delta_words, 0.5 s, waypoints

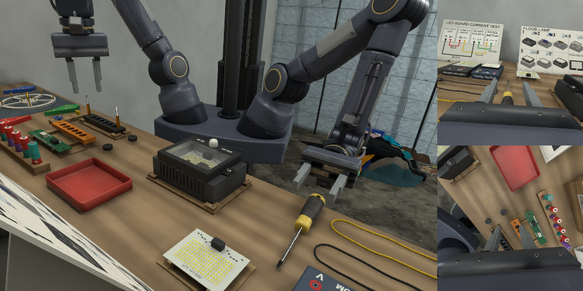R -305 191 690, 0 100 0, -89 0 -45, 39. L 189 294 447, -56 6 -83, -83 0 56, 55. Base. Camera 1163, 2 43 90, 100 -5 0

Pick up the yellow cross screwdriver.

R right 0 L down 7 near 1 tipaway 0 close 2 B500500500
